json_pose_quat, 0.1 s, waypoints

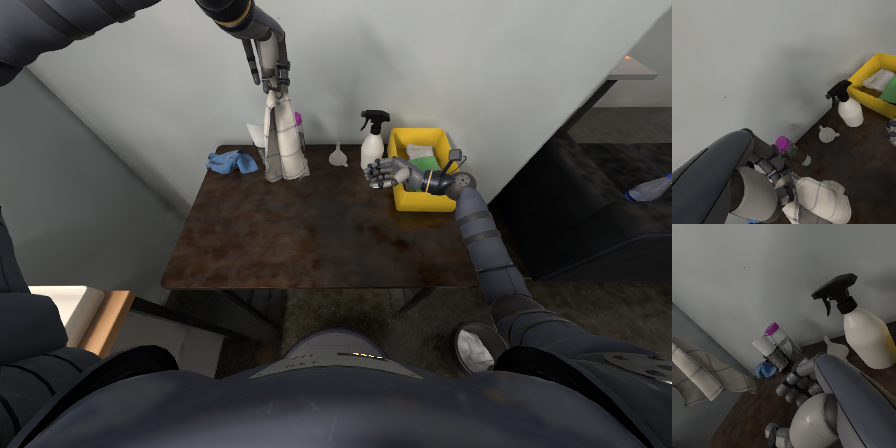R 557 -97 852, -24 95 -21, 97 25 0, 34, tips 15 22 124, 21 71 125, 4 71 125, -13 72 122, -28 74 109. L 561 109 1080, 0 0 -100, -99 17 0, 0, tips 16 -43 122, 21 -57 124, 4 -57 125, -12 -53 122, -28 -55 110. Base. Head 0 57. Camera 120 0 1301, 54 0 -84, 0 -100 0
{"right": {"position": [0.557, -0.097, 0.852], "rotation": [0.495, -0.477, -0.615, -0.387], "gripper": 0.034, "thumb": [0.015, 0.022, 0.124], "index": [0.021, 0.071, 0.125], "middle": [0.004, 0.071, 0.125], "ring": [-0.013, 0.072, 0.122], "little": [-0.028, 0.074, 0.109]}, "left": {"position": [0.561, 0.109, 1.080], "rotation": [0.002, 0.644, -0.765, 0.000], "gripper": 0.000, "thumb": [0.016, -0.043, 0.122], "index": [0.021, -0.057, 0.124], "middle": [0.004, -0.057, 0.125], "ring": [-0.012, -0.053, 0.122], "little": [-0.028, -0.055, 0.110]}, "base": [0.000, 0.000, 0.000], "head": [0.002, 1.001]}

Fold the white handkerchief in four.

{"right": {"position": [0.562, -0.077, 0.862], "rotation": [0.488, -0.485, -0.614, -0.387], "gripper": 0.028, "thumb": [0.015, 0.026, 0.124], "index": [0.021, 0.069, 0.125], "middle": [0.004, 0.070, 0.125], "ring": [-0.013, 0.069, 0.122], "little": [-0.028, 0.071, 0.109]}, "left": {"thumb": [0.016, -0.049, 0.120], "index": [0.021, -0.052, 0.123], "middle": [0.004, -0.056, 0.124], "ring": [-0.012, -0.054, 0.122]}, "base": [0.000, 0.000, 0.001], "head": [-0.008, 0.999]}
